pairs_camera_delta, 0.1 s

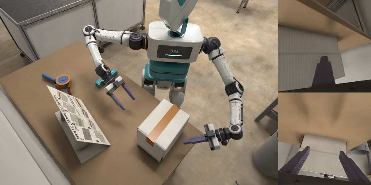R -67 66 1140, 61 77 17, 60 -59 53, 90. L 256 273 1006, -91 28 31, 2 78 -63, 0. Base. Camera 1853, 3 -63 -78

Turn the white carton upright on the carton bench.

R: position x=+43 y=+25 z=-20 rotation rx=-4.8 ry=+6.2 rz=-4.2 | L: position x=+0 y=+0 z=+0 grip=+1 | base forward=+0 left=+0 turn_left=+0.0
